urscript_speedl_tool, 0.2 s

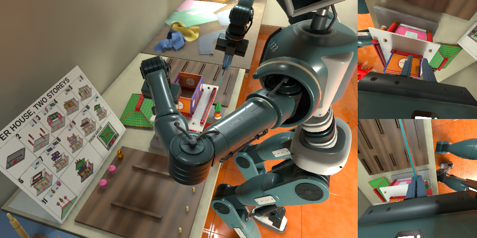R 183 565 969, -12 99 9, 94 14 -30, 3. L -42 580 735, 12 91 39, -95 0 30, 25. Base. Camera 749, 0 65 76, 100 0 0

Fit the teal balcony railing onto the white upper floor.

speedl(in_tool([-0.242, -0.017, -0.052, 0.24, 0.06, -0.02]), a=5) # right
rq_move(254) # right
speedl(in_tool([0.027, -0.010, 0.103, 0.00, -0.03, 0.00]), a=5) # left
rq_move(201) # left
set_base([0.000, 0.000, 0.00])
